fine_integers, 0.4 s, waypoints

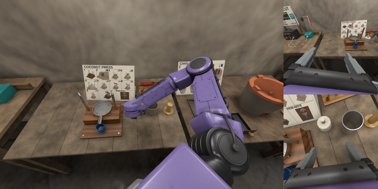R 468 -280 145, 36 -33 -87, -67 -74 0, 94. L 346 428 397, 85 -43 -32, -51 -81 -29, 94. Base. Head -38 47. Camera 113 -49 776, 53 -42 -74, -62 -79 0
46810,-27963,14503,26785,-10332,7036,9377,34603,42840,39671,22938,-9413,17808,9400,0,0,0,-6653,8272

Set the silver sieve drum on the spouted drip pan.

42127,-37709,14110,25945,-10998,7732,9377,34585,42842,39677,22954,-9407,17811,9400,0,2,-1,-6630,8274
